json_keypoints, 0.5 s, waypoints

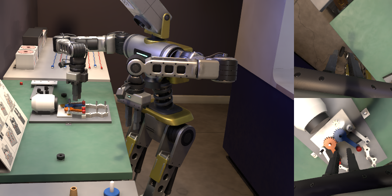R 356 -133 982, 0 0 -100, -83 -56 0, 20. L 400 320 1032, 0 0 -100, 14 -99 0, 26. Base. Camera 1149 1247 1547, -62 -71 -33, -77 64 7
{"right": {"points": [355.5, -132.3, 1101.5, 372.2, -121.4, 981.5, 339.2, -143.6, 981.5]}, "left": {"points": [400.4, 320.4, 1151.9, 403.3, 297.3, 1031.9, 396.9, 342.9, 1031.8]}, "base": [0.0, 0.0, 0.000]}

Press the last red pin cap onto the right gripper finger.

{"right": {"points": [372.2, -328.8, 1104.1, 389.2, -318.5, 984.1, 355.1, -338.8, 984.1]}, "left": {"points": [400.4, 320.0, 1152.0, 403.3, 297.0, 1032.0, 396.9, 342.7, 1032.0]}}
